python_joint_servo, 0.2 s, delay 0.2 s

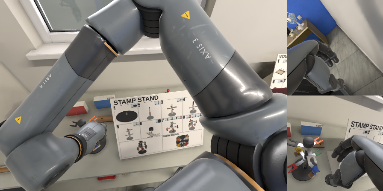R joints 122 27 -100 115 -90 88 -11, 373 30 206, 21 14 -97, 55 -83 -1, 44, tips 17 17 124, 26 77 124, 6 77 125, -13 40 66. L joints 109 102 -116 100 -81 114 -14, 378 445 262, 0 0 -100, 91 -42 0, 42, tips 16 -18 123, 26 -76 124, 6 -76 124, -13 -40 67. Torso joints 617. Base. Camera 120 -40 623, 61 -35 -72, -49 -87 0
right.servo_j([2.132, 0.470, -1.752, 2.008, -1.576, 1.533, -0.194])
right.gripper.move(0.044)
right.move_thumb(0.017, 0.017, 0.124)
right.move_index(0.026, 0.077, 0.124)
right.move_middle(0.006, 0.077, 0.125)
right.move_ring(-0.013, 0.040, 0.066)
left.servo_j([1.897, 1.774, -2.024, 1.739, -1.418, 1.998, -0.243])
left.gripper.move(0.042)
left.move_thumb(0.016, -0.018, 0.123)
left.move_index(0.026, -0.076, 0.124)
left.move_middle(0.006, -0.076, 0.124)
left.move_ring(-0.013, -0.040, 0.067)
torso.move(0.617)
base.move(0.000, 0.000, 0.000)

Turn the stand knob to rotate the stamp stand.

right.servo_j([2.125, 0.462, -1.726, 1.814, -1.409, 1.650, -0.276])
right.move_index(0.027, 0.077, 0.124)
left.move_index(0.026, -0.077, 0.124)
